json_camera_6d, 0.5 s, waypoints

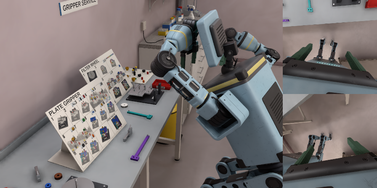R 552 -206 1890, -18 96 20, 43 -11 90, 110. L 255 -162 1513, 1 90 44, 60 -36 71, 110. Base. Camera 828, -1 -90 -44
{"right": {"position": [0.552, -0.206, 1.890], "rotation": [-0.887, -0.247, 0.390, 0.426, -0.111, 0.898], "gripper": 0.110}, "left": {"position": [0.255, -0.162, 1.513], "rotation": [-0.801, -0.255, 0.541, 0.598, -0.363, 0.715], "gripper": 0.110}, "base": [0.000, 0.000, 0.000]}

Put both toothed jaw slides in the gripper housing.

{"right": {"position": [0.494, -0.171, 1.819], "rotation": [-0.995, 0.021, -0.093, -0.094, -0.382, 0.919], "gripper": 0.110}, "left": {"position": [0.255, -0.162, 1.513], "rotation": [-0.801, -0.256, 0.541, 0.598, -0.362, 0.715], "gripper": 0.110}, "base": [0.000, 0.000, 0.000]}
